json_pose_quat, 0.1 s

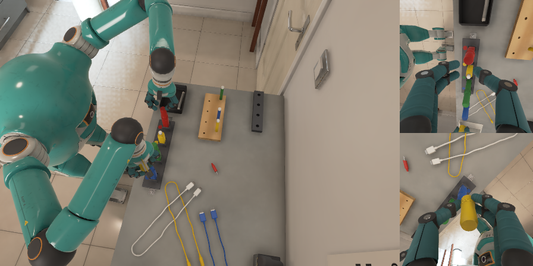R 437 -186 190, 0 0 -100, -73 -69 0, 16, tips 0 -16 145, 12 17 146, -12 17 146. L 436 49 189, -13 0 -99, 99 0 -13, 24, tips 0 21 145, 12 -20 146, -12 -20 147. Base. Camera 639 -433 948, -6 46 -89, 99 15 2
{"right": {"position": [0.437, -0.186, 0.190], "rotation": [0.001, -0.919, 0.395, 0.000], "gripper": 0.016, "thumb": [0.000, -0.016, 0.145], "index": [0.012, 0.017, 0.146], "middle": [-0.012, 0.017, 0.146]}, "left": {"position": [0.436, 0.049, 0.189], "rotation": [0.049, -0.706, -0.705, 0.046], "gripper": 0.024, "thumb": [0.000, 0.021, 0.145], "index": [0.012, -0.020, 0.146], "middle": [-0.012, -0.020, 0.147]}, "base": [0.000, 0.000, 0.000]}

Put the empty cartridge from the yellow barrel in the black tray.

{"right": {"gripper": 0.001, "thumb": [0.000, 0.004, 0.136], "index": [0.012, 0.002, 0.140], "middle": [-0.012, -0.001, 0.139]}, "left": {"position": [0.437, 0.001, 0.185], "rotation": [0.046, -0.706, -0.705, 0.046], "thumb": [0.000, 0.022, 0.146], "index": [0.012, -0.019, 0.146]}}
